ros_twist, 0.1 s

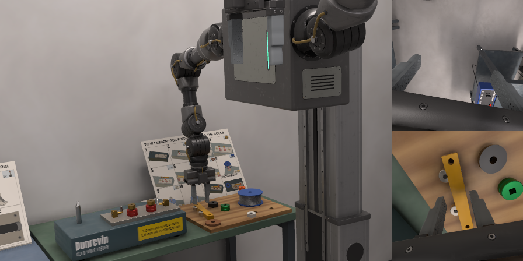R 74 -524 823, 0 1 -100, -100 9 0, 38. L 410 481 1386, 0 0 -100, 0 100 0, 110. Base. Camera 849 1226 1417, -40 -90 -17, -91 41 -5

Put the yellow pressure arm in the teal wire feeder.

right_twist: {linear: {x: -0.003, y: -0.003, z: -0.008}, angular: {x: 0.00, y: 0.00, z: 0.00}}
right_gripper: {position: 0.038}
left_twist: {linear: {x: 0.000, y: 0.000, z: 0.000}, angular: {x: 0.00, y: 0.00, z: 0.00}}
left_gripper: {position: 0.110}
cmd_vel: {linear: {x: 0.000, y: 0.000}, angular: {z: 0.00}}
